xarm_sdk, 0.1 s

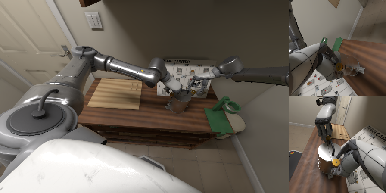R 660 -81 176, -34 2 -94, 7 100 0, 23, tips 14 23 134, 17 78 136, 6 47 80, -11 43 71. L 572 44 176, 34 -3 -94, 8 100 0, 22, tips 14 -24 134, 17 -78 135, 7 -47 80, -11 -43 72. Base. Head 25 51. Camera 126 33 660, 57 27 -78, 43 -90 0
right.set_servo_cartesian([659.9, -80.6, 175.6, -179.9, -20.2, 176.2])
right.set_gripper_position(185)
right.move_thumb(14.1, 23.4, 134.0)
right.move_index(16.8, 77.5, 135.7)
right.move_middle(6.5, 46.8, 79.7)
right.move_ring(-10.9, 43.1, 71.4)
left.set_servo_cartesian([572.3, 44.0, 176.5, -179.8, 20.0, 175.5])
left.set_gripper_position(183)
left.move_thumb(14.2, -24.0, 133.9)
left.move_index(16.6, -78.1, 135.5)
left.move_middle(6.5, -46.9, 79.7)
left.move_ring(-10.8, -43.4, 71.5)
base.move(0.0, 0.0, 0.0)
head.move(25.2, 51.0)

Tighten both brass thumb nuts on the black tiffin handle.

right.set_servo_cartesian([659.7, -80.6, 175.8, -179.9, -20.2, 176.2])
right.set_gripper_position(122)
right.move_thumb(15.1, 30.4, 134.0)
right.move_index(15.8, 71.5, 135.7)
right.move_middle(6.5, 46.9, 79.9)
right.move_ring(-10.9, 43.1, 71.1)
left.set_servo_cartesian([572.4, 43.5, 176.8, -179.3, 20.2, 176.2])
left.set_gripper_position(124)
left.move_thumb(15.2, -30.0, 133.8)
left.move_index(16.6, -71.1, 135.5)
left.move_middle(6.5, -47.0, 79.8)
left.move_ring(-10.8, -43.5, 71.2)
base.move(0.3, -0.1, 0.0)
